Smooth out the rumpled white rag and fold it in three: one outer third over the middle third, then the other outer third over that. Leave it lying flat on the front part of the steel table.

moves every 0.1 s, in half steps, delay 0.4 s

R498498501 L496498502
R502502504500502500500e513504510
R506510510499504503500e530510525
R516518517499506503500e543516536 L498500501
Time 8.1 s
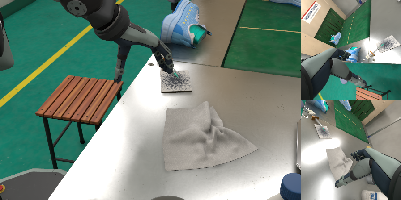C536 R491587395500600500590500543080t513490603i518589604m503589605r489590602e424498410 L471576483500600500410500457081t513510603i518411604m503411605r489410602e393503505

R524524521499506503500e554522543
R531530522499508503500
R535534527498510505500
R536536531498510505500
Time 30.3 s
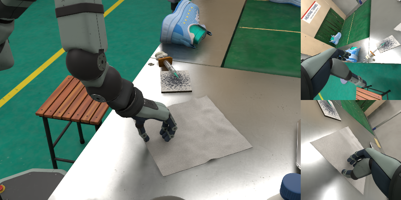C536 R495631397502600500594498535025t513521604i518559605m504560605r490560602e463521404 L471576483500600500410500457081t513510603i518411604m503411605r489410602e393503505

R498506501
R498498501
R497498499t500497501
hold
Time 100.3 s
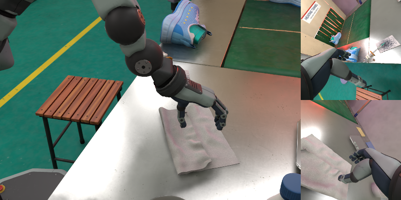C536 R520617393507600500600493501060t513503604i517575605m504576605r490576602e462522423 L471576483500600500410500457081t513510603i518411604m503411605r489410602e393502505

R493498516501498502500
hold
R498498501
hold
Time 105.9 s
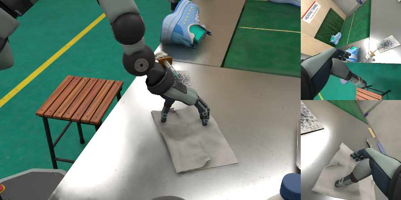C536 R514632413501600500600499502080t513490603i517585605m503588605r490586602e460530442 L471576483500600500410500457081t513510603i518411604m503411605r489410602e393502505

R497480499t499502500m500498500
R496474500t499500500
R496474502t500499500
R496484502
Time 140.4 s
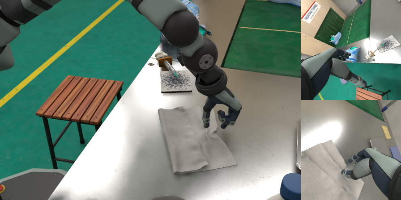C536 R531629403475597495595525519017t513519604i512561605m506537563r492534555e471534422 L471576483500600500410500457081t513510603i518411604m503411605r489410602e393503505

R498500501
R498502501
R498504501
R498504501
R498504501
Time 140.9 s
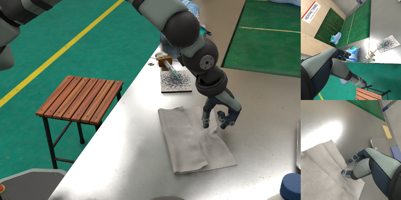C536 R531629403475597495595526519018t513518604i513561605m506537563r491534555e471535422 L471576483500600500410500457081t513510603i518411604m503411605r489410602e393503505

R498504501
R498504501
R498498501
hold
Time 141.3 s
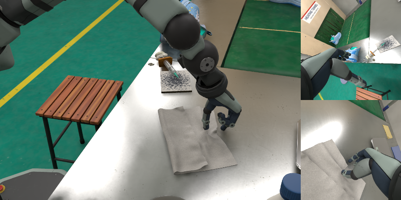C536 R531630403475597495595526519018t513518604i513561605m506537563r491534555e471535422 L471576483500600500410500457081t513510603i518411604m503411605r489410602e393503505

hold
hold
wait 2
Ri500501500
R493498499499500503500
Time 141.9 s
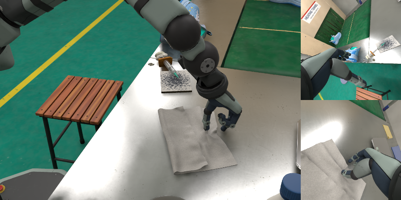C536 R531631403475597495595525519018t513518604i513560605m506537563r491534555e471536422 L471576483500600500410500457081t513510603i518411604m503411605r489410602e393503505

R487498499498502505500
R485498500497502508500
R487498499497500510500
R491498499498500512500
R493498499498500512500
R494500500497500510500
R494500500499500509500
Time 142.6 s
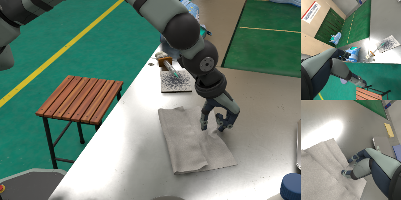C536 R529631402472596494594529518018t513518605i513561605m506537563r491534555e471535422 L471576483500600500410500457081t513510603i518411604m503411605r489410602e393503505

R494498500499500509500i500501501
R496498500497500510500
R496500500497500510500
R496500500497500510500
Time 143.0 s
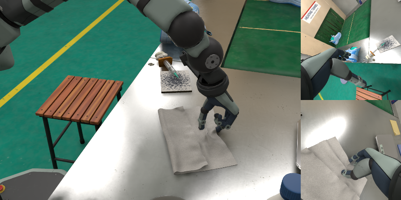C536 R528630402464593493591536517018t513518605i513561605m506537563r491534555e472536422 L471576483500600500410500457081t513510603i518411604m503411605r489410602e393503505

R496500500498500512500
R496500500498500512500i499501500
R496500500497500510500
R496498500497500510500
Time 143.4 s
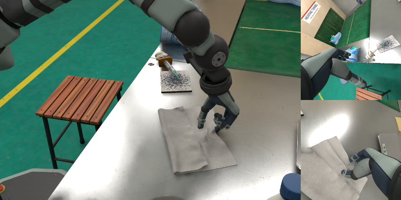C536 R527630402458590492589543517018t513518605i513561606m506537563r491534555e472537420 L471576483500600500410500457081t513510603i518411604m503411605r489410602e393503505

R496498502499500507500
hold
hold
R496498502499500503500
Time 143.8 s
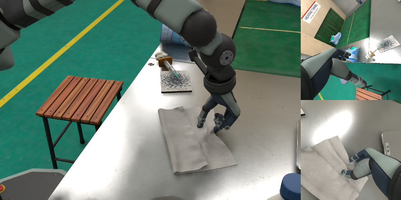C536 R527630402451587490585550516018t513518605i512561606m506537563r491534555e473539418 L471576483500600500410500457081t513510603i518411604m503411605r489410602e393503505

R496498502499500507500
R496498500499500507500i501501499
R495498498499500507500
R493496499
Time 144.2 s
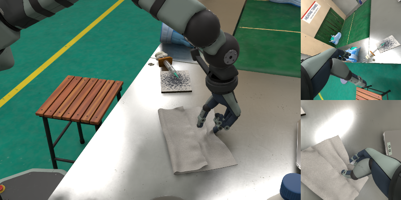C536 R527629402449585490584552516018t513518605i512561606m506537563r491534555e474539418 L471576483500600500410500457081t513510603i518411604m503411605r489410602e393503505

R494494500500500504500i500499500
R494494502499500507500
R494496500499500507500
R494496500499500507500
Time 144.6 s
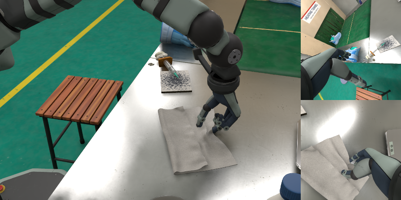C536 R526629402444582489581557515018t513518605i513562605m506537563r491534555e475541416 L471576483500600500410500457081t513510603i518411604m503411605r489410602e393503505

R496494500498500505500
R494494500498500505500
R494496500500500504500
R494496500500500504500
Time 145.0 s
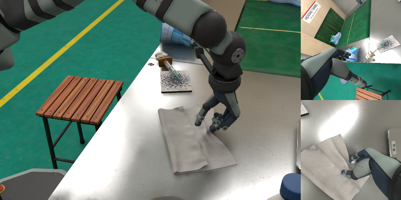C536 R525629401441580488578561515018t513518605i513561605m506537563r491534555e475541415 L471576483500600500410500457081t513510603i518411604m503411605r489410602e393503505

hold
hold
hold
R496500502500500496500
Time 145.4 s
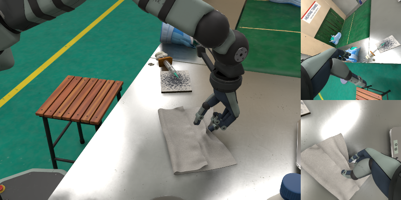C536 R525628401437577488576564514018t513518605i513561605m506537563r491534555e475542414 L471576483500600500410500457081t513510603i518411604m503411605r489410602e393503505

R496502502503500490500
R496502500502500488500
R495502498503500490500
R496502500503498490500
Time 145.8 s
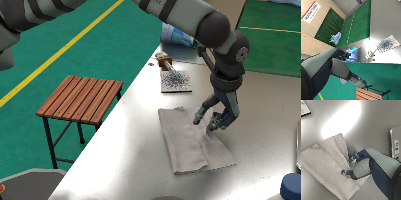C536 R524628401437576488575565514018t513518605i513561605m506537563r491534555e476542413 L471576483500600500410500457081t513510603i518411604m503411605r489410602e393503505

R496502500501498491500
R496500500500500494500
hold
hold
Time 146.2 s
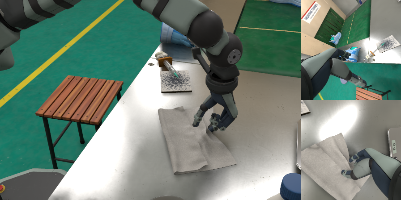C536 R524629401442581489579559515018t513518605i513561605m506537563r491534555e474540416 L471576483500600500410500457081t513510603i518411604m503411605r489410602e393503505

hold
R499500503t500503500i500498500
R502502504501500497500t500505500i500496500
R502504506
R502504504t500505500i500497500
Ri500497501
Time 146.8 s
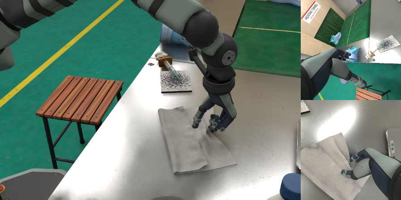C536 R524629401445583489582556516018t513518605i513561605m506537563r491534555e474539418 L471576483500600500410500457081t513510603i518411604m503411605r489410602e393503505

Rt500502499i500499500
Rt500506498i500495499m500500498r500500499
Rt500510497i501491497m500500497r500500497
Ri501492498
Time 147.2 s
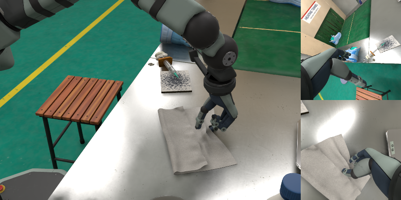C536 R525630402446584489582555516011t513523605i513556605m506537563r491534555e474540418 L471576483500600500410500457081t513510603i518411604m503411605r489410602e393503505

Rm500500497
Rt500494502i499506502m500500502r500500502
Rt500498501i500502501m500500502r500500502
Ri500500501m500500499r500500499
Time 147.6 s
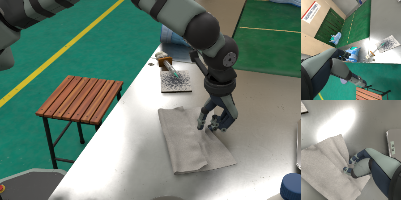C536 R525631402446584489582555516002t513529603i513551604m506537561r491534554e474540418 L471576483500600500410500457081t513510603i518411604m503411605r489410602e393503505

Rt499495501i499503501m500500501r500500501
Ri499504501
Rt500495501
Rr500500501
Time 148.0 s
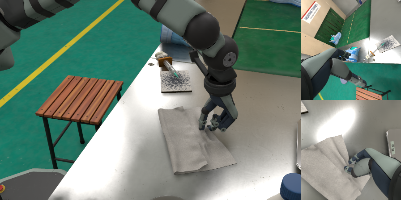C536 R525631402446584489582555516001t513530603i513550604m506537561r491534554e474540418 L471576483500600500410500457081t513510603i518411604m503411605r489410602e393503505

hold
Rt500501500i500499500
R501500502501500497500t500505500i501495500
R503502503500500496500t500504500
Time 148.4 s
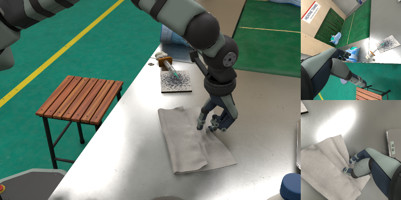C536 R525631402446584489582555516006t512526604i513553605m506537562r491534555e474540418 L471576483500600500410500457081t513510603i518411604m503411605r489410602e393503505

R503504501t500504500i501495500
R500504500501500497500t500504500i500495500
R500502500501500497500i500496500
Rt500504500i500496500
Rt500504500i501496499
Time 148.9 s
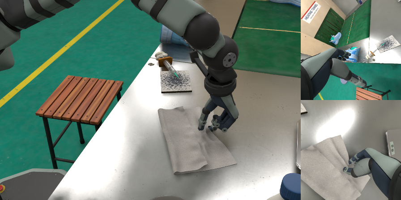C536 R526631402447584490583554516002t513528604i514549605m506537562r491534555e474540418 L471576483500600500410500457081t513510603i518411604m503411605r489410602e393503505

Rt500506500i501496499
Rt500507500i501495499
Rt500504499i500497499
Rt500509497i500494498
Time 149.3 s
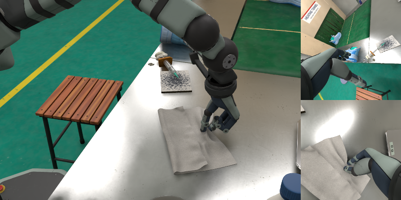C536 R526632402449585490584552516000t513530605i514544605m506537562r491534555e474540418 L471576483500600500410500457081t513510603i518411604m503411605r489410602e393503505

Rt501513496i501491497m500500497r500500498
Rt501514496
Rr500500497
Rm500500497
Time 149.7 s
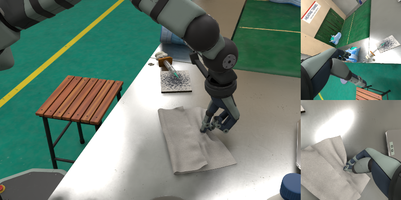C536 R526632402449585490584552516000t512531606i514543605m506537562r491534555e474540418 L471576483500600500410500457081t513510603i518411604m503411605r489410602e393503505

Rr500500498
R498492501500500496500m500500497r500500498
R501486502501500493500m500500497r500500498
R501480502502500488500r500500498
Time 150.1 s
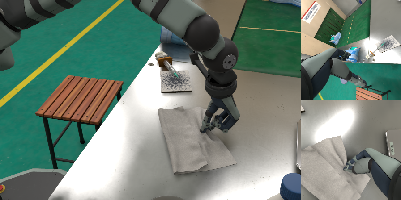C536 R526632402449585490584552516000t512531606i514542605m506537559r491534553e474540418 L471576483500600500410500457081t513510603i518411604m503411605r489410602e393503505

R501478502501500487500r500501498
R498476501502500484500
R496476500504500483500
R494476500503500481500r500501499
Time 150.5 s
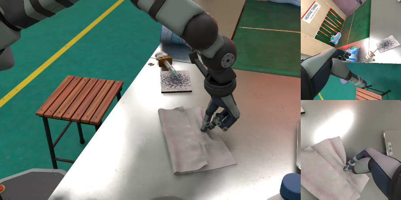C536 R527631402451587490585550517000t512531606i514543605m506537556r491534551e474539418 L471576483500600500410500457081t513510603i518411604m503411605r489410602e393503505

R493478499503500481500
R490482497503500481500
R490484497504500479500
R488486496505500481500
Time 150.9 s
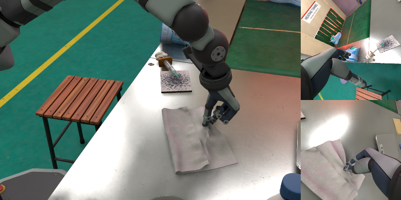C536 R527626402461592492590540518000t512531606i514543605m506537555r491535549e471534421 L471576483500600500410500457081t513510603i518411604m503411605r489410602e393503505

R485486495503500481500
R483488496502500484500
R484490498503500486500
R485492500504500488500
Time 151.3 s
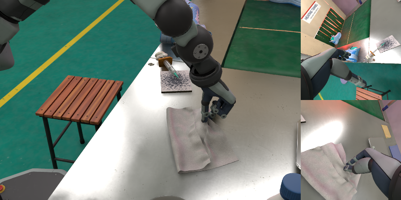C536 R527623401475597495595526518000t512531606i514543605m506537555r491536548e467529423 L471576483500600500410500457081t513510603i518411604m503411605r489410602e393503505

R489494500503500490500
R494496500
R496498500499500498500
hold
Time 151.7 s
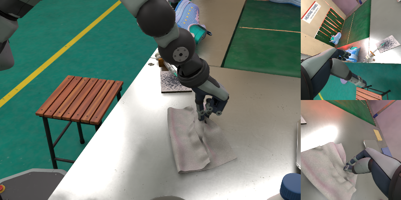C536 R524621401487599497597514519000t512531606i514543605m506537555r491536548e464525423 L471576483500600500410500457081t513510603i518411604m503411605r489410602e393503505

hold
R498500501500502496500e505508507
R498504501503504490500
R496508502503504486500
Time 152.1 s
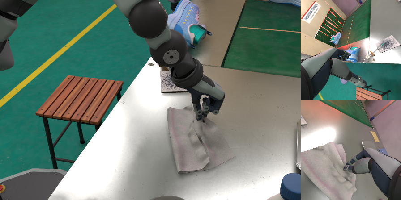C536 R523620400491600498598509519000t512531606i514543605m506537555r491536548e463524423 L471576483500600500410500457081t513510603i518411604m503411605r489410602e393503505

R496510502504504483500
R496508500503504481500
R493508499502504480500
R488508498502504480500i502491497
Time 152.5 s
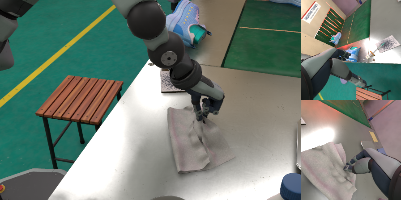C536 R523621400495600499598505518000t512531606i514543605m506537555r491536548e463525424 L471576483500600500410500457081t513510603i518411604m503411605r489410602e393502505

R487506499503504481500
R487504501502504484500
R489502500501502487500
R491500499501502493500
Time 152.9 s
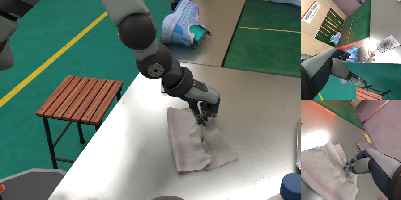C536 R523623400508600501599492515000t512531606i514543605m506537555r491536548e464525424 L471576483500600500410500457081t513510603i518411604m503411605r489410602e393502505

hold
hold
hold
hold
